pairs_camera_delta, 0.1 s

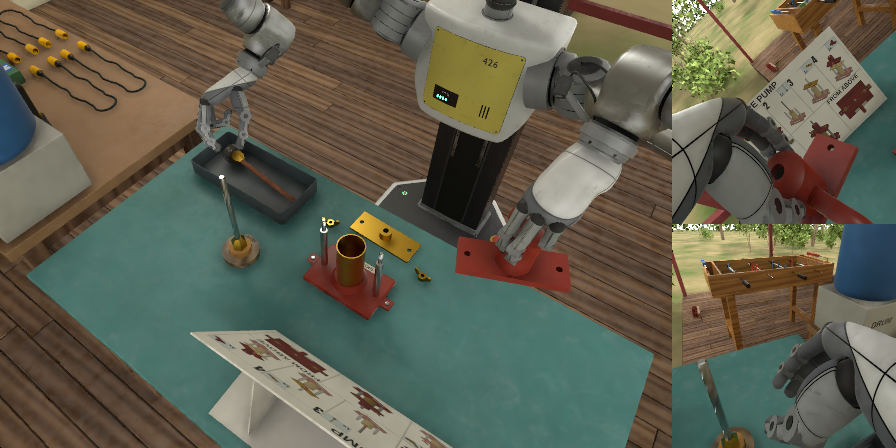R -218 -163 942, 6 95 31, -98 11 -17, 28, tips 15 28 134, 25 73 135, 7 73 136, -11 44 71. L 261 19 649, -1 61 79, 72 -54 43, 43, tips 14 -21 134, 26 -79 136, 7 -80 136, -11 -47 60. Base. Camera 878, 1 -61 -79

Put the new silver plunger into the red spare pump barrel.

R: position x=-4 y=+14 z=-24 rotation rx=-5.5 ry=+4.1 rz=-1.1 grip=+1 thumb thumb_x=+0 thumb_y=+0 thumb_z=+0 index index_x=+0 index_y=+0 index_z=+0 middle middle_x=+0 middle_y=+0 middle_z=+0 ring ring_x=+0 ring_y=+0 ring_z=-1 | L: position x=+0 y=-3 z=-2 rotation rx=+0.1 ry=+0.0 rz=+0.0 grip=-15 thumb thumb_x=+6 thumb_y=-36 thumb_z=-12 index index_x=-3 index_y=+19 index_z=-4 middle middle_x=+0 middle_y=+16 middle_z=-5 ring ring_x=+0 ring_y=+1 ring_z=+0 | base forward=+0 left=+0 turn_left=+0.0
